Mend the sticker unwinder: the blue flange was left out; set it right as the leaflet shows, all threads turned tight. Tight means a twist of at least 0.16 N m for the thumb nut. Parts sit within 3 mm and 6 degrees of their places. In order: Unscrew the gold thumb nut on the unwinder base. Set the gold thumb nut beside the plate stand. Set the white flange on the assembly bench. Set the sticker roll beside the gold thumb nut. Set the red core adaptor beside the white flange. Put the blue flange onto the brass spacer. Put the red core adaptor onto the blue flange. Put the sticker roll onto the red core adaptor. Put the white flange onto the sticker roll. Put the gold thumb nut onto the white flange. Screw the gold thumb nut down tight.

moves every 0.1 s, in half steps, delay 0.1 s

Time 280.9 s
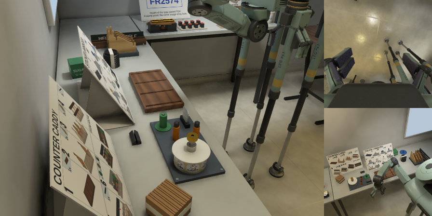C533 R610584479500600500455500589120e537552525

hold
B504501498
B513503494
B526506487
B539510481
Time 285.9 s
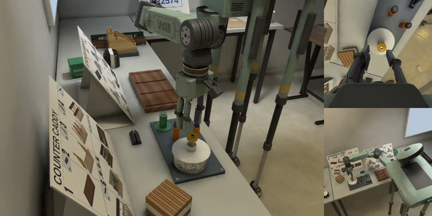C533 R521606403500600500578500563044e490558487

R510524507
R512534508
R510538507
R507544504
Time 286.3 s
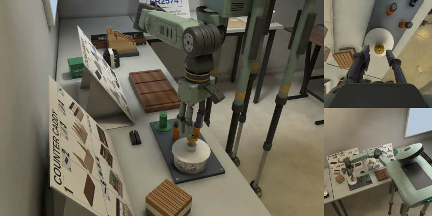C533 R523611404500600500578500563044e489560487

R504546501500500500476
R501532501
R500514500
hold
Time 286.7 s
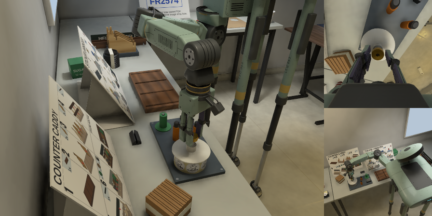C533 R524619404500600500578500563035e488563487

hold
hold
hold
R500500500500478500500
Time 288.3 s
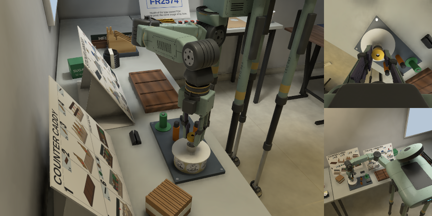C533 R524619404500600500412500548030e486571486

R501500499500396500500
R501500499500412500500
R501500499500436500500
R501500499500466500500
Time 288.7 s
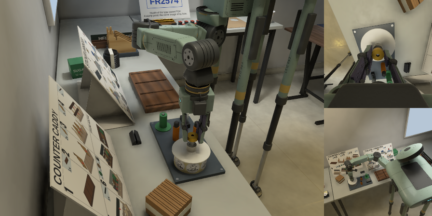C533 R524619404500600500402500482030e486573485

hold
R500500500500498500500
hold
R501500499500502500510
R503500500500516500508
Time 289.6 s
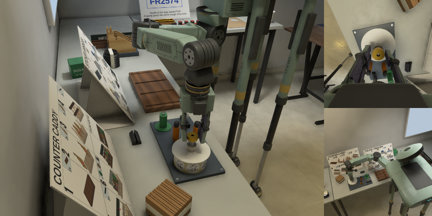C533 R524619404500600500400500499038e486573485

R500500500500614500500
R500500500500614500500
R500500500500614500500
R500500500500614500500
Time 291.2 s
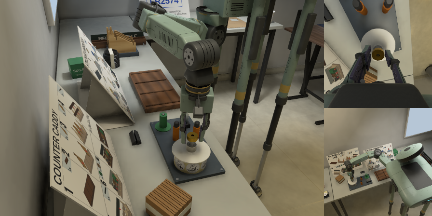C533 R524619404500600500599500484038e489558488

R500502500500616500500
R500498500500614500500e499502501
R500498500500614500500e496512499
R499502499500616500500
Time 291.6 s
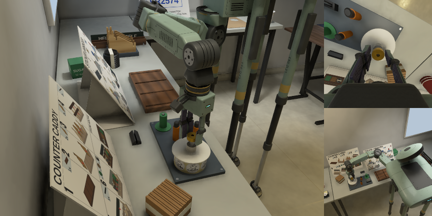C533 R524619404500600500554500416038e489559488

R500500500500612500500e500500500
R503498500499612501500e499504499
R500500500500608500500
R500500500500592500500
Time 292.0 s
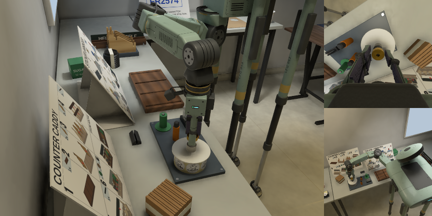C533 R524619404500600500473500404038e489560488

R500500500500566500482
hold
R500500500500492500500
R500500500500444500500
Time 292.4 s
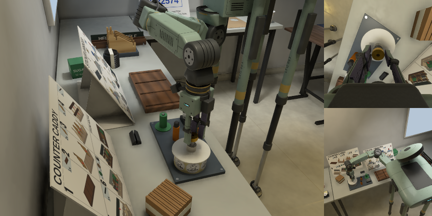C533 R524619404500600500431500427033e489557488

R500500500500406500500
R500500500500390500500
R500500500500386500500
R500500500500386500500
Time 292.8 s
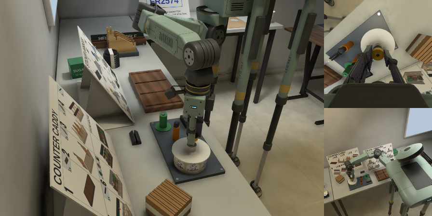C533 R524619404500600500482500402030e488560487

R500500500500386500500
R500500500500386500500
R500500500500386500500
R500500500500386500500
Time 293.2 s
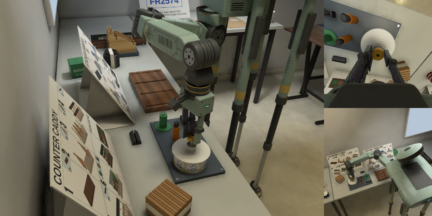C533 R524619404500600500561500420030e487564487

R500500500500386500500
R500500500500386500500
R500500500500386500500
R500500500500386500500
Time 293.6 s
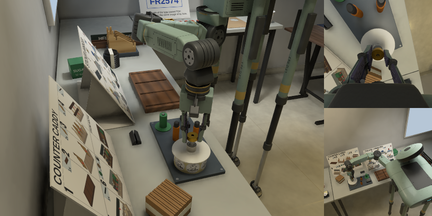C533 R524619404500600500600500491030e487568486

R500500500500386500500
R500500500500386500500e498520496
R500500500500388500500
R500500500500386500500
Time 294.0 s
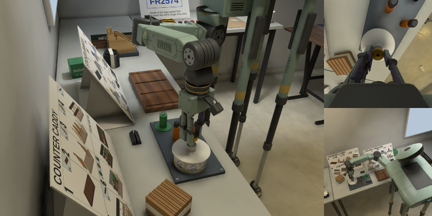C533 R524619404500600500574500568030e486571486

R500500500500386500500
R500500500500386500500
R500500500500388500500
R500500500500388500500
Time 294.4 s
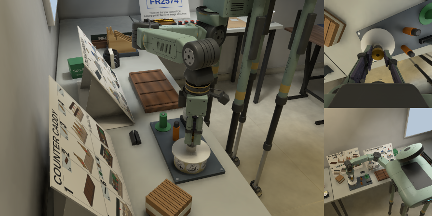C533 R524619404500600500498500600030e486574485

R500500500500388500500
R501500499500384500500
R501500499500384500500e501488501
R500500500500386500500
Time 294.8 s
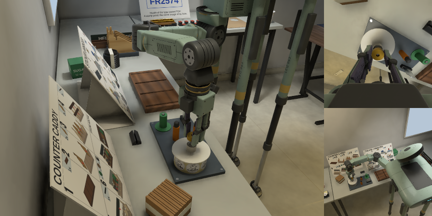C533 R524619404500600500425500567030e486575484

R500500500500388500500
R500500500500400500500
R501500501500418500500
R501500501500450500500
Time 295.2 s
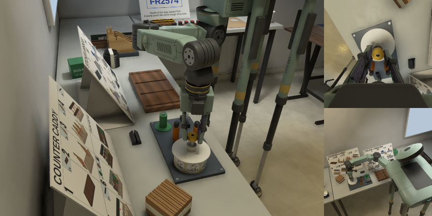C533 R524619404500600500400500494030e486574485

hold
hold
hold
R501500501500516500510
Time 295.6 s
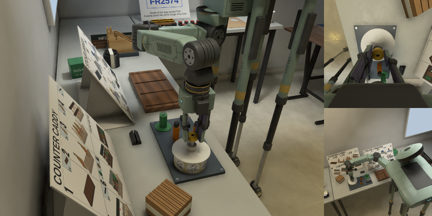C533 R524619404500600500404500472030e486575485

R501500501500536500508
R500500500500570500500
R499498499500598500500
R500500500500610500500
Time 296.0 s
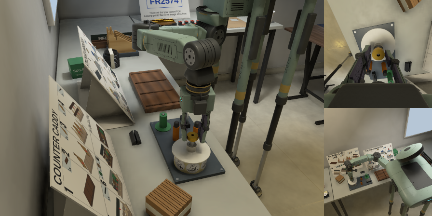C533 R524619404500600500400500499038e486574485

R500500500500614500500
R500500500500616500500
R500500500500614500500
R500500500499612499500
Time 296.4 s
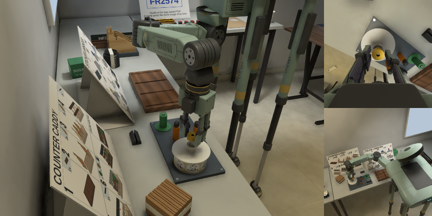C533 R524619404500600500431500573038e486571485

R500500500499614499500
R500498500500612500500
R500500500500612500500
R500500500500612500500
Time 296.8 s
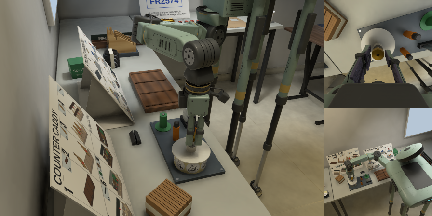C533 R524619404500600500508500600038e487568486

R500500500500614500500
R500500500500614500500
R500500500500616500500
R500500500500614500500
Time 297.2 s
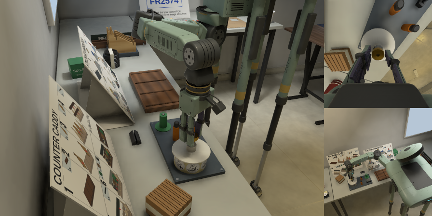C533 R524619404500600500579500561038e487565487

R500500500499616499500
R500498500500612500500
R500500500500612500500
R500500500500614500500
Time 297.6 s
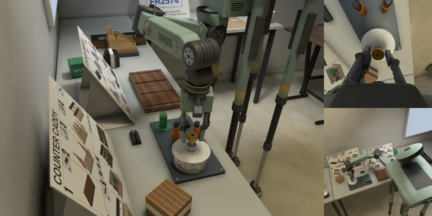C533 R524619404500600500598500483038e488561487

R501500501500612500500e499502501
R500500500500614500500e496512499
R499500499500612500500
R500500500500614500500e501496501
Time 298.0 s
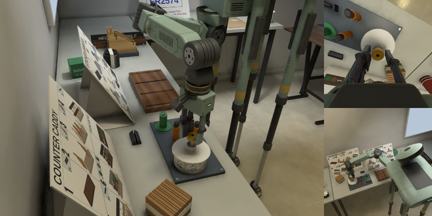C533 R524619404500600500554500416038e489560488

R501500501500614500500e500504497
R500500500500614500500
R499500499500612500500
R500500500500592500500
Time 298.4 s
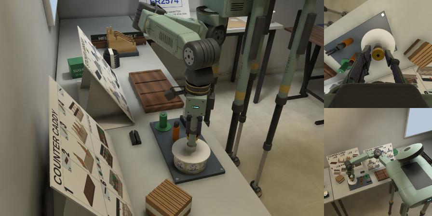C533 R524619404500600500473500404038e489559488

R500500500500566500482
hold
R500500500500492500500
R500500500500444500500
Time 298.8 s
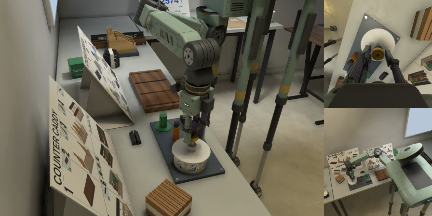C533 R524619404500600500431500427034e490556488

R501500501500406500500
R501500501500390500500
R500500500500386500500
R500500500500384500500
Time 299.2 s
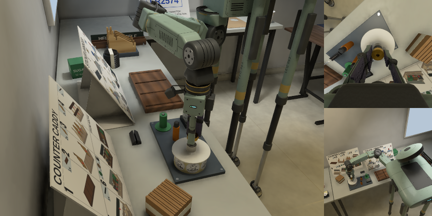C533 R524619404500600500481500402030e489559488

R500500500500386500500
R500500500500388500500
R500500500500386500500
R500500500500386500500
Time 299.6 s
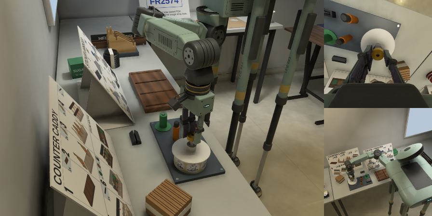C533 R524619404500600500560500420030e488563487

R500500500500386500500
R500500500500386500500
R500500500500386500500
R500498500500386500500
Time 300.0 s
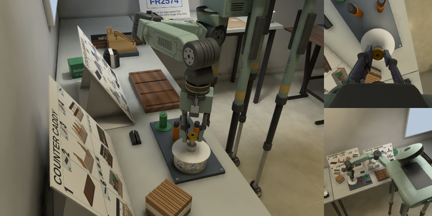C533 R524619404500600500600500491030e487567486

R500498500500384500500
R500498500500386500500
R500498500500386500500
R500498500500386500500e498520496
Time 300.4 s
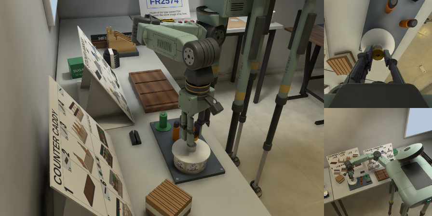C533 R524619404500600500574500568030e486570486

R500498500500386500500
R500498500500386500500
R500498500500386500500
R500498500500386500500
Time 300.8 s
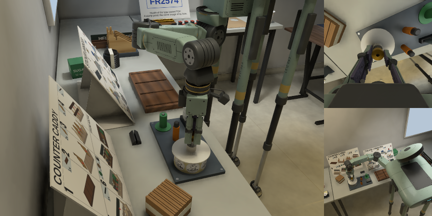C533 R524619404500600500499500600030e486573485

R501498499500388500500
R501498499500386500500
R501498499500384500500e500490503
R500498500500384500500
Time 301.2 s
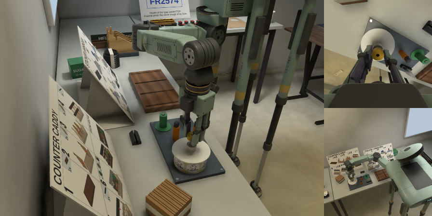C533 R524619404500600500426500567030e486575484

R500498500500390500500
R500498500500402500500
R501498501500420500500
R501498501500450500500
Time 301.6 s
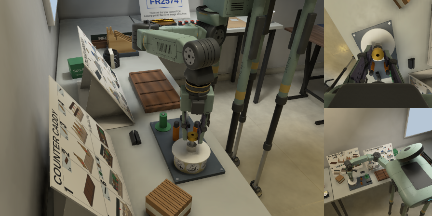C533 R524619404500600500400500494030e486574485

hold
hold
hold
R501498501500516500510
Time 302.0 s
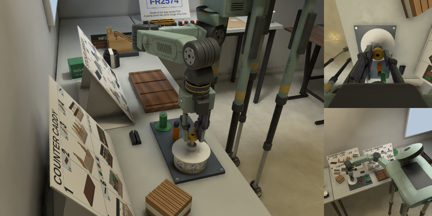C533 R524619404500600500404500472030e486575485

R501498501500536500508
R501498501500568500500
R500500500500598500500
R499502499500614500500
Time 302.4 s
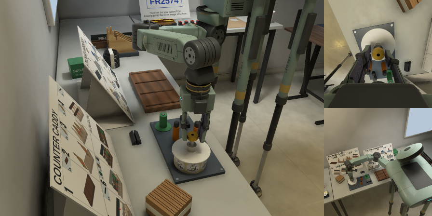C533 R524618404500600500400500497038e486574485

R499500499500614500500
R500500500499616499500
R500500500499616499500
R499500501500612500500
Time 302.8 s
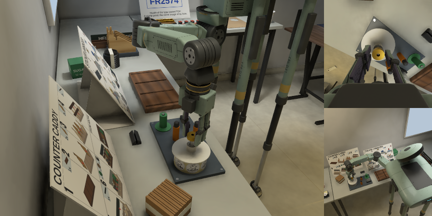C533 R524618404500600500431500573038e486572485

R500500500500612500500
R500500500500612500500
R500500500500612500500
R500500500499614499500
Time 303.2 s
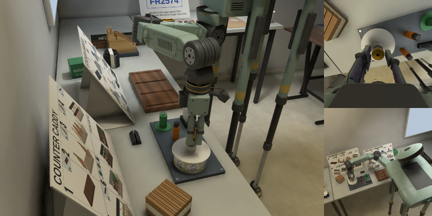C533 R524618404500600500507500600038e487569486

R500498500499616499500
R500500500500614500500
R500500500500614500500
R500500500500614500500
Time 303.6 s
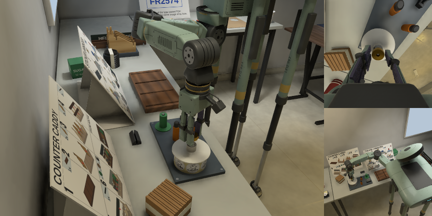C533 R524619404500600500579500562038e487565487

R500500500500612500500
R501500499499616499500
R500500500500614500500
R500500500500614500500e504490501
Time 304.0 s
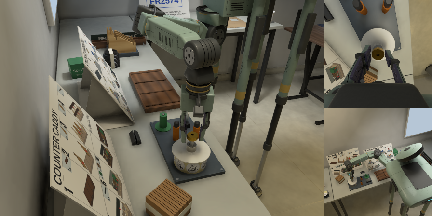C533 R524619404500600500599500484038e488561487

R500498500500614500500e501498501
R501500501500614500500
R500500500500616500500e499500501
R500500500500614500500e497506500
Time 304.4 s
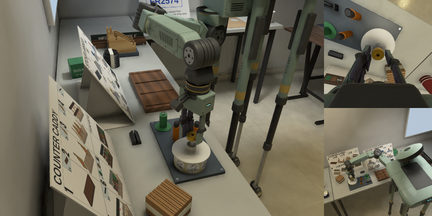C533 R524619404500600500554500416038e489559488

R500500500500612500500
R500500500500612500500
R500498500500610500500
R500500500500592500500
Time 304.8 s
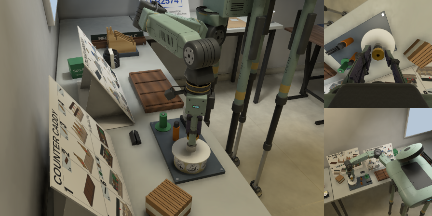C533 R524618404500600500474500403038e489558488

R500500500500564500482
R500500500500528500500
R500500500500492500500
R500500500500446500500
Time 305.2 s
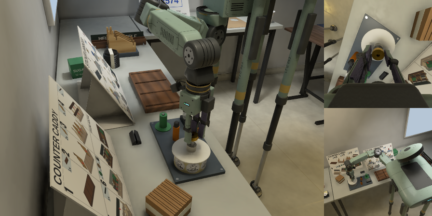C533 R524618404500600500432500427031e491554488

R501500501500408500500
R499500501500390500500
R499500501500384500500
R499500501500386500500
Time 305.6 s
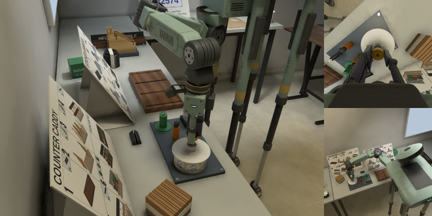C533 R524618404500600500481500402030e489558488

R500500500500384500500
R500500500500384500500
R500500500500388500500e494526495
R500500500500386500500
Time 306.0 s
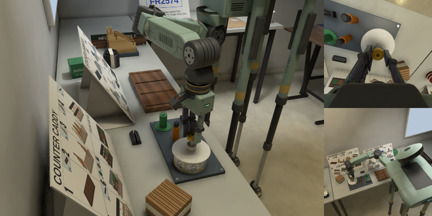C533 R524618404500600500561500421030e488562487

R500500500500388500500
R500500500500388500500
R499500499500388500500
R499500499500386500500
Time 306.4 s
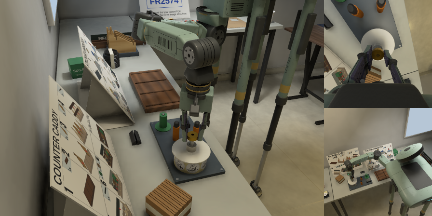C533 R524618404500600500600500491030e487567486

R499500499500386500500
R500500500500386500500
R500500500500386500500
R501500499500386500500
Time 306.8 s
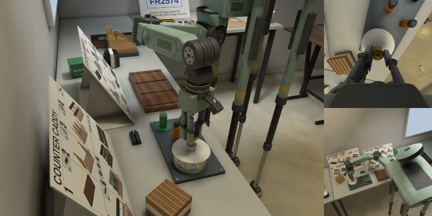C533 R524618404500600500573500568030e486570486

R501500499500384500500
R501500499500384500500
R501500499500386500500
R501500499500386500500
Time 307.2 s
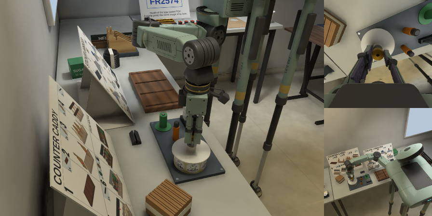C533 R524618404500600500498500600030e486572485

R501500499500386500500
R501500499500386500500
R503500500500384500500e500492503
R501500501500388500500
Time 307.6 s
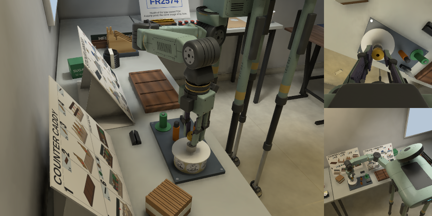C533 R523618404500600500425500566030e486574485

R501500501500390500500
R501500501500398500500
R501500501500418500500
R501500501500450500500
